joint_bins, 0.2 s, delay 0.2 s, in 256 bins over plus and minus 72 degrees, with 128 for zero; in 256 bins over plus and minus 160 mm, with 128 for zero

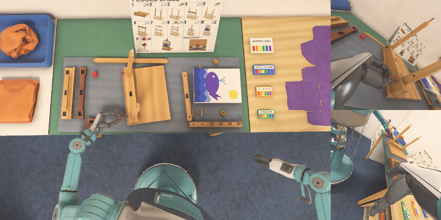R joints 44 71 -44 103 107 -69 -62, 410 -321 140, 0 0 -100, 16 99 0, 96, tips 15 -12 123, 21 106 124, 4 106 125. L joints -29 27 28 101 111 -38 10, 366 392 72, 52 -83 -22, -79 -56 24, 4, tips 15 -37 124, 24 -59 126, 6 -52 124. Torso joints 329. Base. Camera 306 129 1154, 16 6 -98, 37 -93 0

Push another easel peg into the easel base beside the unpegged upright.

128 128 128 128 128 128 128 255 128 128 128 128 128 128 128 128 128 129 128 126 129 126 130 129 0 128 128 128 128 128 128 128 128 128 128 128 128 128
